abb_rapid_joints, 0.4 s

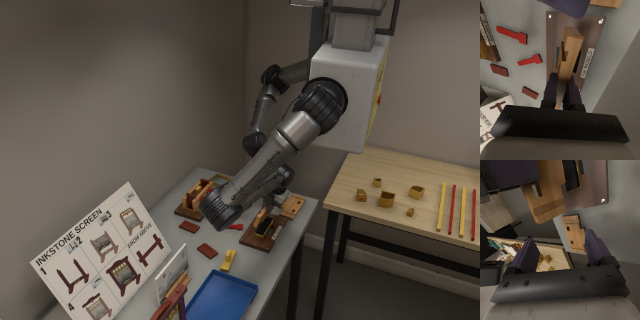R joints 61 25 -115 110 85 -57 7, 234 -44 153, -51 18 -84, 82 -21 -54, 79. L joints 40 30 -111 126 11 -86 10, 213 69 130, 27 -8 -96, -95 15 -28, 13. Torso joints 560. Base. Camera -161 1259 1114, 32 -78 -53, -93 -38 0
T_ROB_R: MoveAbsJ [61.3,25.4,-114.7,109.8,84.8,-57.0,7.1], vmax, fine, tool0;
T_ROB_R: g_MoveTo 78.7;
T_ROB_L: MoveAbsJ [39.7,29.7,-110.5,125.7,11.2,-85.6,9.8], vmax, fine, tool0;
T_ROB_L: g_MoveTo 13.5;
Set_torso [560.2];
Set_base [0.0,0.0,0.0];

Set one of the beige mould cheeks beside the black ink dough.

T_ROB_R: MoveAbsJ [55.9,31.8,-125.1,118.7,45.1,-59.1,23.8], vmax, fine, tool0;
T_ROB_L: MoveAbsJ [38.4,28.2,-105.5,118.4,30.1,-82.7,7.9], vmax, fine, tool0;
T_ROB_L: g_MoveTo 0.2;
Set_base [0.0,0.1,0.0];
